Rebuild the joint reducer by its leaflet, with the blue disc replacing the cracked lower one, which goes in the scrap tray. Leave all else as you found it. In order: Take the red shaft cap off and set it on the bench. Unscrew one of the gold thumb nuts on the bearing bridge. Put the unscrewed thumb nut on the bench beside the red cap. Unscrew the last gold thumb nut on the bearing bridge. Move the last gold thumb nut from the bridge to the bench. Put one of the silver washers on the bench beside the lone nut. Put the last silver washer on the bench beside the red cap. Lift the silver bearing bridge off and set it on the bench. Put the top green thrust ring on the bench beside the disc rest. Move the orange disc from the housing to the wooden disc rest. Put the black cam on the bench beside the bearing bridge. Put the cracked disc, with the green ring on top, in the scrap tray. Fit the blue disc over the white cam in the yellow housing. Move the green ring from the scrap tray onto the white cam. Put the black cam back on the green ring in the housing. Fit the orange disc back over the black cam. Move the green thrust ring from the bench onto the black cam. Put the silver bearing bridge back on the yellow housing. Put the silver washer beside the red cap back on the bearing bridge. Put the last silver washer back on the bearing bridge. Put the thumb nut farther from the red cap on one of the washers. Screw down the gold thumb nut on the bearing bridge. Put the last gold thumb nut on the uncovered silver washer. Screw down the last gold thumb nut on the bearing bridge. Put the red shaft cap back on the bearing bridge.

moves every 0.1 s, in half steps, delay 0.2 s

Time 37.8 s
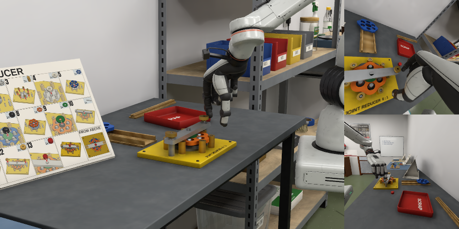C514 R532604664500600499464501593051t521518677i520620678m509562605r486557594l470556584e639494659

R474500470
R464500469i500495500
R469500460i501488500
R485500455i501485500
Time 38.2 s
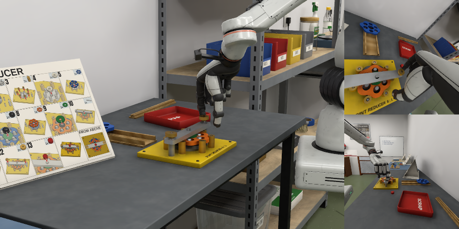C514 R527604661500600500465500594055t521518677i520626678m509562605r486557594l470556584e632493658

R507500463i500486500
R520500476i500496500
R522500500i500503500
R520498523i500505500
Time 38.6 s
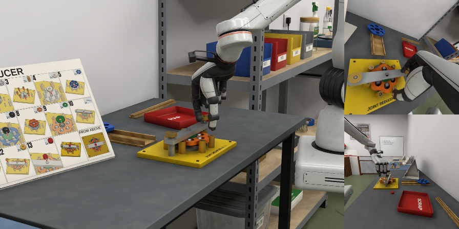C514 R524604652500600501465499594047t521518677i521610678m509562605r486557594l470556584e626493656

R526498532
R537500535i499506500
R535502544i498512501
R522502549i498517501
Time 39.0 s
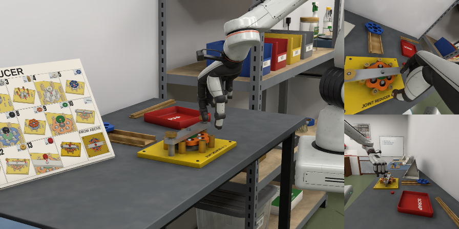C514 R529604656500600500464500593043t521518677i523603677m509562605r486557594l470556584e632493658

R495502542i499518501
R480502530i500506500
R483500515i500497500
Ri500495500
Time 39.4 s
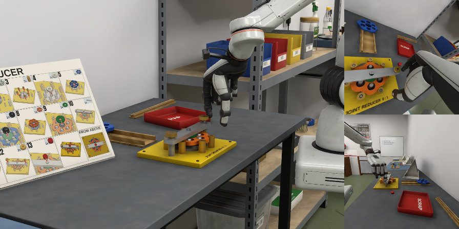C514 R532604664500600499464501593051t521518677i521620678m509562605r486557594l470556584e639494659

Ri500496500
hold
Rt500502500i500498500
R498498504t501505495i501492490
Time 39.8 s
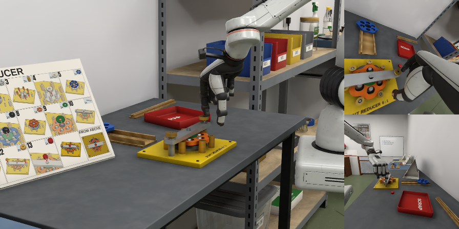C514 R531604665500600500465500593049t521518677i521615678m509562605r486557594l470556584e637493658

R496498504t501510486i502488481
R492500507t501509483i502489481
R489500511t500502491i502491489
R485500513t501504491i501497496
R483500513t501508494i500497499
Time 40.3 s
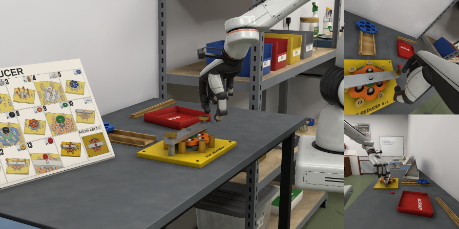C514 R530604666500600500465500594032t523529663i523601660m509562605r486557594l470556584e636493658

R485500513t501513493i499500502m500500499r500500499l500500499
R487502511t500499499i500499501m500500501r499500500l500500501
R490508507t500499501i500499500m500500501
R494514504t500499501r500500501
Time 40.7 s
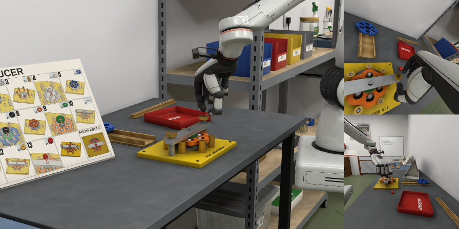C514 R526605669501600500465500594021t523537654i524597657m509562605r486557593l470556584e633493657

R498518504
R502520502l501500500
R502516502
R502510500
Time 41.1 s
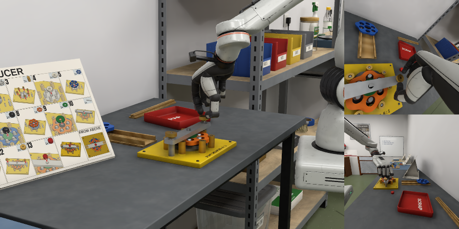C514 R525607670500600500465500593021t523537655i524596657m509562606r486557594l470556585e630493656

hold
hold
R500500502
hold
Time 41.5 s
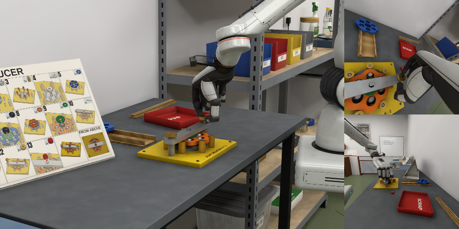C514 R525610670500600500465500593021t524537655i524596657m509562606r486557594l470556585e629493656

Rt501502500i501497500
Rt501504500i501494500
hold
Rt500503500i500494500
Ri500499499
Rt500502500i500500499
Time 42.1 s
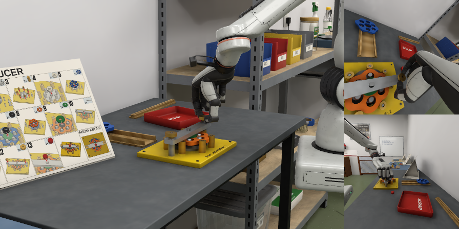C514 R525610670500600500465500593015t524541655i525592657m509562606r486557594l470556585e628493656

Rt500500499i501496498l500500499
Rt500505498i501490497m500500496r500501497l500500497
Rt501511495i502486494m500499495r500500496l501500496
Rt501513495i502485494m500500495r500500496l501501496
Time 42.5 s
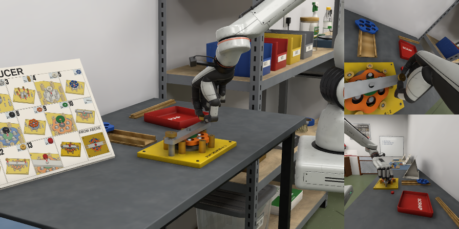C514 R525610670500600500465500594013t524542655i525591656m509562606r486557594l470556585e628493656

Rt502513495i503485494m500500495r500500496l501501496
Rt501513496m500500496r500500496l501501496
Rm500500496r500501496l500501497
Rm500500496r500501496l500501497
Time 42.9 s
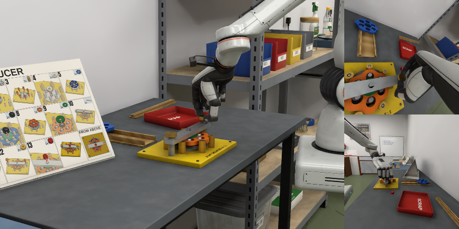C514 R525610670500600500465500594010t525544653i525588656m509562599r486557589l470557580e628493656

Rt501513495m500500496r499501496l500501497
Rm500500496r499501496l500501497
R502494500
R502492500m500501497r500502498l500501498
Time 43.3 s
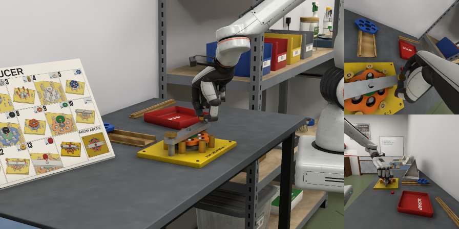C514 R525610670500600500465500594010t524544654i526588657m509562593r486558583l470558575e628493656

R500490498
R500490498i502485493m500502498r500502498
R500492500
hold
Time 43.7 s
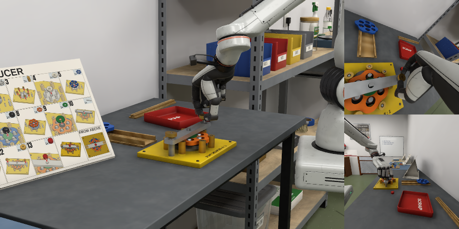C514 R525609670500600500465500594010t524544654i526588657m509563589r486560580l469559573e629493656

hold
R502492500t502512496i503486494
R502486500t501510496i502488495
R502482500t501509496i502489495
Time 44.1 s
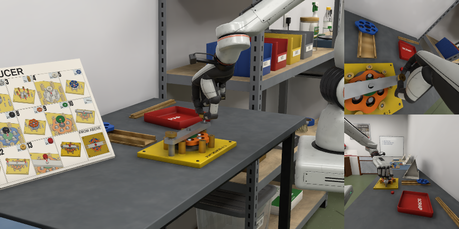C514 R525608670500600500465500593011t524544654i525588657m509564588r486561579l469559572e629493656

R500480502t501508497i502490496
R501474514t501507497i502491496
R504474530i501491496
R508492554
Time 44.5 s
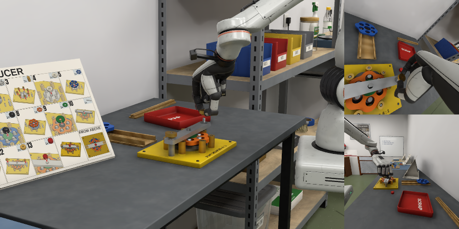C514 R525605670500600500464500593012t525543654i525588657m509564588r486561579l469559572e632493657

R510514576t500507498i501492497
R510534587
R511544593
R513552589
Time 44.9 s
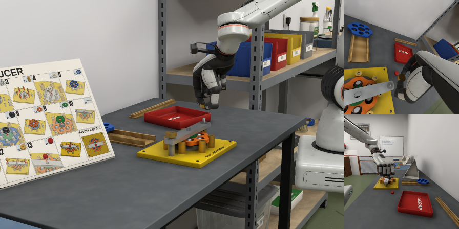C514 R526603681501600499464501593012t525543654i525588657m509564588r486561579l469559572e635493656

R512558587t500506498
R512558577
R511554567
R507544546504500502500
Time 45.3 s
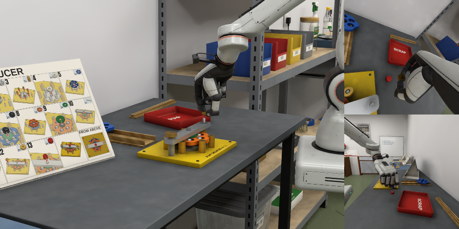C514 R528614700501600499464502593012t525543654i525588657m509564588r486561579l469559572e629493655

R506538526
R503530510
R502522502
R500510500t500505498i501494497
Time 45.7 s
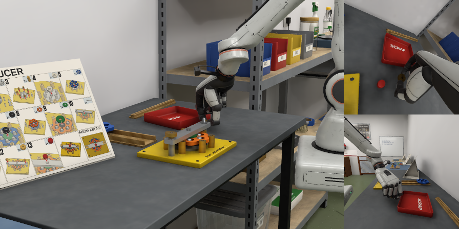C514 R530625711501600499464501593012t525542654i525588657m509564588r486561579l469559572e620493657

R500502500
Rt500505499i501495498
Rt500503499i500497498m500500501r499501500
R502500500m500499502r499500501l501499501
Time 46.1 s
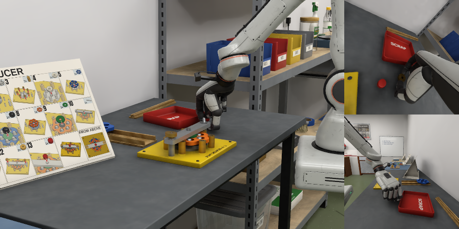C514 R530628711500600500464500593013t525542654i525588657m509564588r486561579l469559572e618493658

Rm500499503r500500502l501499502
hold
R502500500
hold
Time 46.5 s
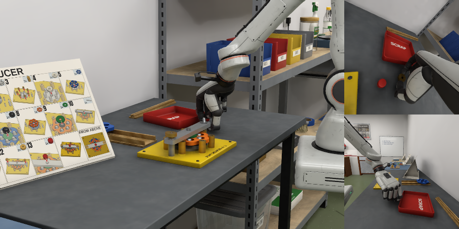C514 R530628711500600500464500593013t525542654i525588656m509563591r486560581l469559573e618493658

hold
R500502500
hold
Rm500500501r500499500
Rt500505499m500501500
Ri501495499m500501499r499501499l500500499
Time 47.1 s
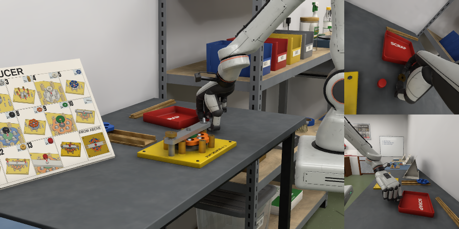C514 R530628711500600500464500593013t525542654i525588656m509563592r486561582l469558574e618493658

Rt501506498m500500498r499501498l500501499
Rt501505499i501496499
Rt500502499i500499499m500500501r500499500l501500500
R502500500t500499500i500501500r501499501l501499501
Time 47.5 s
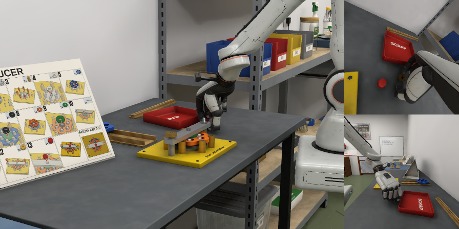C514 R530628711500600500464500593013t525542654i525588656m509564590r485561581l469559573e618493658

R500494500t500498500i500501500
R500488500t500498500i500502500
R500482500t499498500i499502500
R502480500t499495500i499507500m500499502r500500502l500499502
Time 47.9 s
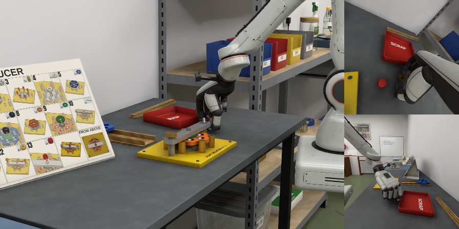C514 R530627711500600500464500593015t525540655i525589656m509564592r486560582l469558574e618493658

R502484500t499496500i499507500m500499507r500497504
R500490500m500499510r500496505l501497504
Rm500500508r500497505l501498507
Rm500499506r500500503
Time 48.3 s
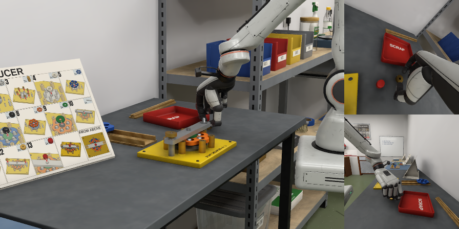C514 R530624711500600500464500593023t524536654i524597656m509563597r486557585l469557576e621493657

Rr500500503l500501504
Rr500500503l500500502
R502494500t500498500i500503500l501500502
R502476500t498493507i498508507r499501502
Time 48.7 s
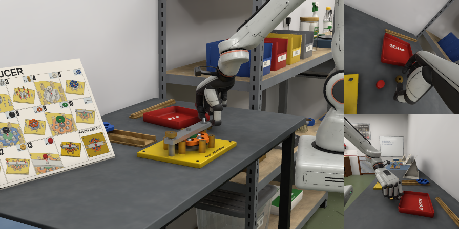C514 R530624711500600500464500593023t524535654i524597656m509561605r487556590l469556583e621493657

R500456498t496490515i498513518r499501502
R497440486t498487519i498513519
R492434471500498500500t502492513r500501501
R484438445500492500500t501497506m500500501
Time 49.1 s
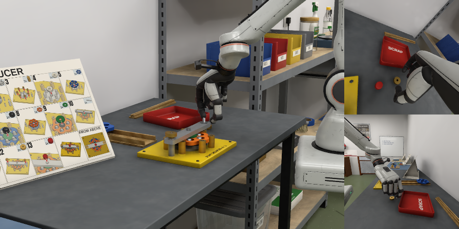C514 R530617711500600500464500593039t521526667i521610671m509561605r486556593l470555584e625493656

R480448423498488498500
R477456411498488498500t499499500
R475460408498490498500t500498500
R473468404498488498500t500498500
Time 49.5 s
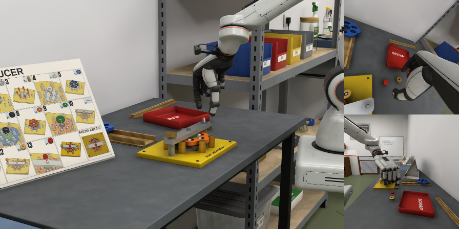C514 R526604697500600501459499591046t521521677i521614678m509561606r486557593l470555584e635493654

R473478402496486498500
R473486400496486498500
R473490400496488498500
R472494398496488498500
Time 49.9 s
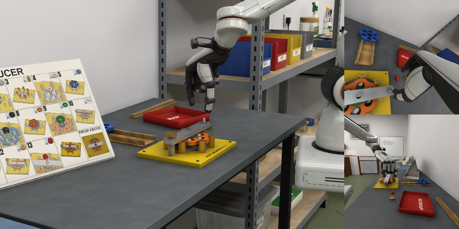C514 R520598676500600502451499587048t521519676i521614678m509561606r486557593l470555584e636493656

R472494398496488500500
R475494400496486500500
R475492400496486498500
R473492400498488498500
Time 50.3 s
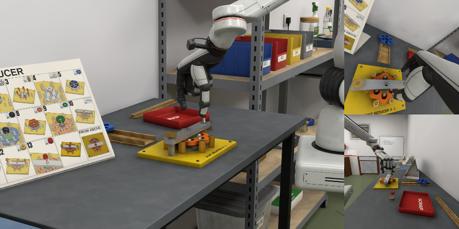C514 R514596654500600501444499583048t521519676i521614678m509561606r486557593l470555584e629493657

R473494406498488500500
R478498421496488500500
R486502441496492500500
R492518467496496500500
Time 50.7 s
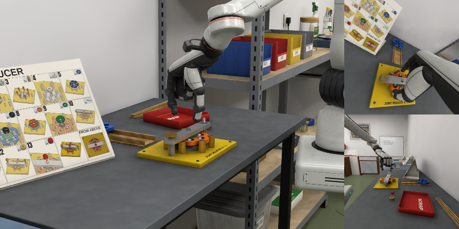C514 R508595633500600502437499578048t521519676i521614678m509561606r486557593l470555584e620493653

R497530486
R500522498
R502506502
hold
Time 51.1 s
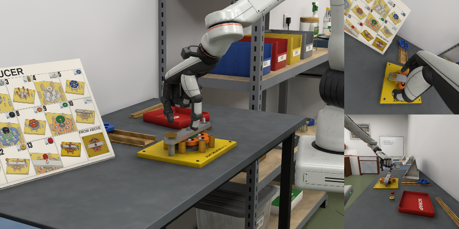C514 R507599626501600500435500576048t521519676i521614678m509561606r486557593l470555584e615493650

hold
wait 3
R500498504
hold
R500498502
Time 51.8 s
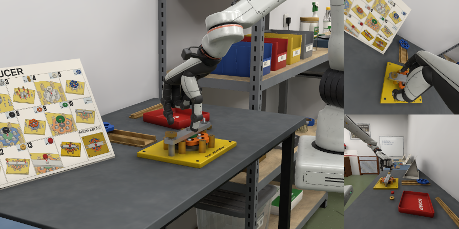C514 R507599627500600500435500576048t521519676i521614678m509561606r486557593l470555584e615493650

hold
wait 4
R500512502
R500524504
R500528504
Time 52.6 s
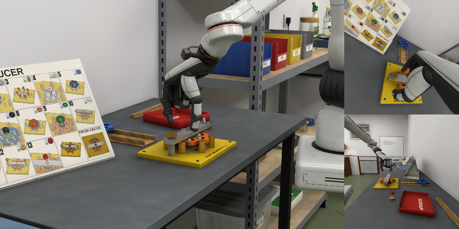C514 R506599627500600500435500576048t521519676i521614678m509561606r486557593l470555584e615493650

R504522500
R509512479
R511504457
R496500450
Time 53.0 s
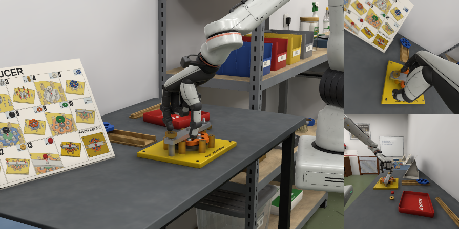C514 R506604627500600500435500576048t521519676i521614678m509561606r486557593l470555584e613494649

R483500453500498500500
R480500451i504487501
R492500452i505480501
R516502467i502479500
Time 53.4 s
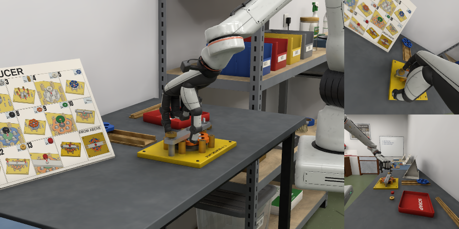C514 R505605619500600501435499576055t521519676i518629677m509561606r486557593l470555584e609495645

R527500488i500492500
R519496515i499503500
R507498536i499506500
R511498543i499505500
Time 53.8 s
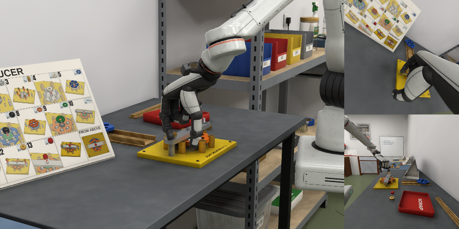C514 R507605611500600501435499576045t521518676i523608678m509561606r486557593l470555584e608495643

R524500548i498509501
R522500555i497516501
R510502553i497522501
R485502537i497526501
